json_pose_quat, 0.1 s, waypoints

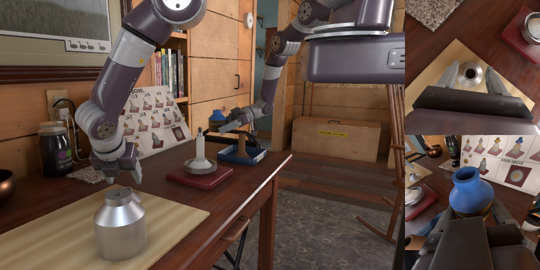R 547 -263 861, 66 65 -37, 71 -71 0, 79. L 533 283 832, 31 -53 -79, -87 -50 0, 62. Base. Camera 12 752 1103, 50 -83 -23, -86 -52 -1
{"right": {"position": [0.547, -0.263, 0.861], "rotation": [0.214, -0.766, -0.316, -0.517], "gripper": 0.079}, "left": {"position": [0.533, 0.283, 0.832], "rotation": [0.163, 0.818, -0.473, 0.283], "gripper": 0.062}, "base": [0.000, 0.000, 0.000]}

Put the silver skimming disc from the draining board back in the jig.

{"right": {"rotation": [0.213, -0.767, -0.312, -0.519], "gripper": 0.068}, "left": {"position": [0.533, 0.283, 0.818], "rotation": [0.162, 0.819, -0.474, 0.279]}, "base": [0.001, -0.001, -0.001]}
